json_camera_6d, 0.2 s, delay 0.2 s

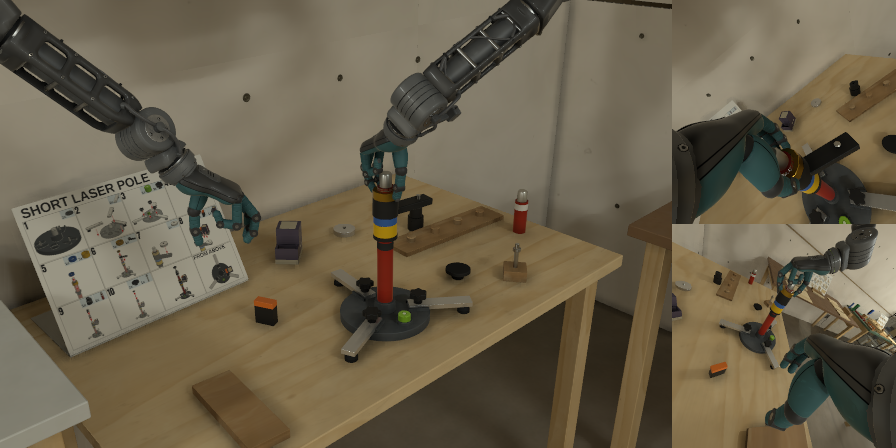R -194 21 1242, 2 91 42, 98 -9 16, 66, tips 15 6 124, 24 87 125, 7 87 125, -10 41 66. L 95 -66 1372, 2 90 43, 58 34 -74, 42, tips 16 -17 124, 24 -72 125, 6 -74 125, -10 -43 56. Base. Camera 805, -2 -91 -42
{"right": {"position": [-0.194, 0.021, 1.242], "rotation": [-0.185, -0.409, 0.894, 0.982, -0.095, 0.160], "gripper": 0.066, "thumb": [0.015, 0.006, 0.124], "index": [0.024, 0.087, 0.125], "middle": [0.007, 0.087, 0.125], "ring": [-0.010, 0.041, 0.066]}, "left": {"position": [0.095, -0.066, 1.372], "rotation": [0.817, -0.264, 0.513, 0.577, 0.336, -0.744], "gripper": 0.042, "thumb": [0.016, -0.017, 0.124], "index": [0.024, -0.072, 0.125], "middle": [0.006, -0.074, 0.125], "ring": [-0.010, -0.043, 0.056]}, "base": [0.000, 0.000, 0.000]}

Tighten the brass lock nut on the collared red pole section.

{"right": {"position": [-0.194, 0.020, 1.242], "rotation": [-0.185, -0.410, 0.893, 0.982, -0.095, 0.160], "gripper": 0.067, "thumb": [0.015, 0.006, 0.124], "index": [0.024, 0.088, 0.125], "middle": [0.007, 0.088, 0.125], "ring": [-0.010, 0.041, 0.066]}, "left": {"position": [0.095, -0.068, 1.374], "rotation": [0.884, -0.223, 0.411, 0.467, 0.370, -0.803], "gripper": 0.027, "thumb": [0.016, -0.038, 0.120], "index": [0.023, -0.063, 0.123], "middle": [0.006, -0.064, 0.122], "ring": [-0.010, -0.043, 0.056]}, "base": [0.000, 0.000, 0.000]}
